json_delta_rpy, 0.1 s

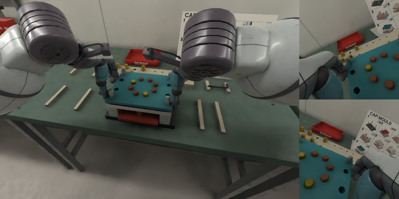R 609 -60 102, 3 11 -99, 97 -25 0, 74, tips 10 14 152, 25 110 154, 8 106 154. L 635 166 104, 1 -12 -99, -100 -1 -1, 75, tips 10 -13 152, 25 -110 154, 8 -106 154. Base. Camera 260 5 413, 71 4 -70, 6 -100 0

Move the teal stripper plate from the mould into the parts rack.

{"right": {"position": {"x": 0.0, "y": -0.7, "z": 1.2}, "rotation": {"roll": 1.0, "pitch": 0.1, "yaw": 0.0}, "grip": 0.61}, "left": {"position": {"x": -0.2, "y": 0.7, "z": 1.3}, "rotation": {"roll": -1.0, "pitch": 0.5, "yaw": 0.0}}}
